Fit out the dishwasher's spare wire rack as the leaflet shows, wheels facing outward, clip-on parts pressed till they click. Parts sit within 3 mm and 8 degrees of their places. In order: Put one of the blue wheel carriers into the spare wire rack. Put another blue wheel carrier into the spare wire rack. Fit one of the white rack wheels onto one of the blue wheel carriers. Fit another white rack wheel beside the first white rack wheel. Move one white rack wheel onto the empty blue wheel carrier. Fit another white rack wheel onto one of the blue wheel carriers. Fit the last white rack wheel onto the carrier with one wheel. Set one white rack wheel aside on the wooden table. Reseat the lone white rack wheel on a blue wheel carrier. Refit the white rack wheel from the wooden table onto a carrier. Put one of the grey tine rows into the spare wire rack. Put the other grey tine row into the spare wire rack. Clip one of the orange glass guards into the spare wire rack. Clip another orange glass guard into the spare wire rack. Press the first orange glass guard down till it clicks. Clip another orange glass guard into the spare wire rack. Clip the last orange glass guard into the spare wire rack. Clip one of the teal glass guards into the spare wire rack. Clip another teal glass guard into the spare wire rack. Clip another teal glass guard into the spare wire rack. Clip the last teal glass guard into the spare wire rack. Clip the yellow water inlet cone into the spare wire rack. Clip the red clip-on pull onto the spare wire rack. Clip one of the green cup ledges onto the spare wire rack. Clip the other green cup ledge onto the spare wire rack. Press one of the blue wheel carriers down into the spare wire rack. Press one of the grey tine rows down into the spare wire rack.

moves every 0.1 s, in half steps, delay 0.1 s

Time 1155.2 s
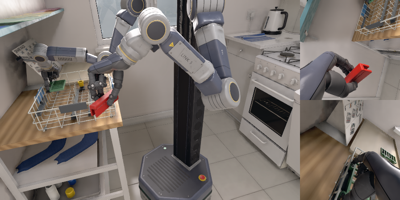C530 R351605488487599496473500596063t515494624i515601625m506544572r490540564l479539558e442571479 L465563360477593472592511461015t516469624i525440626m507439625r490457556l478459551e552572374

hold
Rm500500498r500501498l500501499
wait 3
R502496501
hold
hold
R503494499
hold
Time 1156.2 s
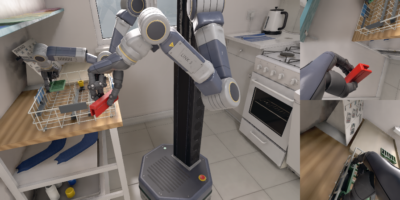C530 R351604488487599496473500596063t515494624i515601625m506544569r490541561l479540556e442571479 L465563360477593472592511461015t516469624i525440626m507439625r490457556l478459551e552572374

hold
R503496499t500506501i500491502
R503498499
Rt500502501i500497501
Rt500499500i500501500
Rt500497500i500502500
Rt500496499i500502499
Rt500495499i500503499
Rt500496499i500503499m500500502r500500502l500500502
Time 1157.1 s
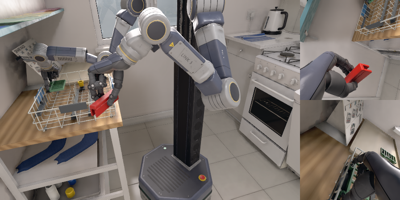C530 R352604488487599496473500596067t515491624i515604624m506544569r490541561l479540556e442571479 L465563360477593472592511461015t516469624i525440626m507439625r490457556l478459551e552572374

Rm500500504r500499503
Ri500499500m500500504 Lt505478492m499509496
Rm500500503r500500502l500500502
Rr500500502
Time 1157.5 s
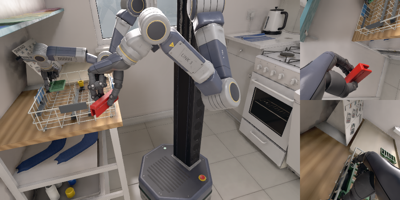C530 R352604488487599496473500596072t515487623i515606623m506543573r490540564l479540557e442571479 L465563360477593472592511461015t517469625i525440626m507439625r490457556l478459551e552572374

hold
Rl500499501
R502494501
R504486502
